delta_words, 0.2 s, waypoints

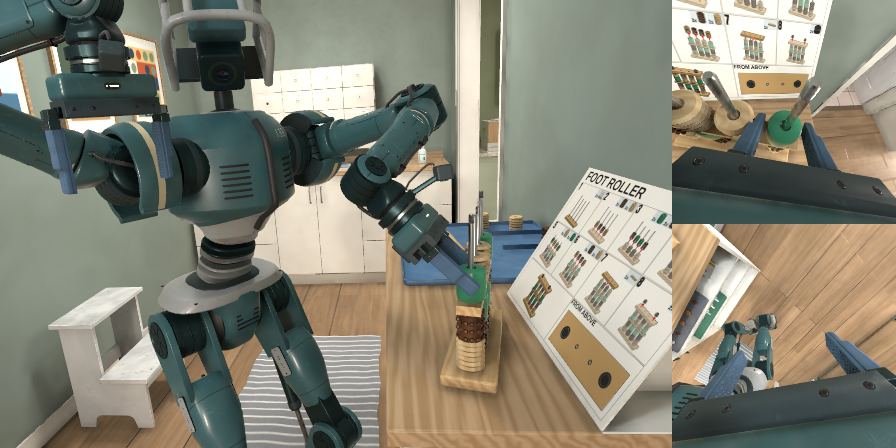R -276 62 563, 0 100 0, -67 0 -74, 110. L 178 247 608, 68 68 -27, -37 0 -93, 51. Base. Camera 408, -2 25 97, 100 7 0

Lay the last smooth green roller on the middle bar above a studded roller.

L right 0 tipaway 0 open 5
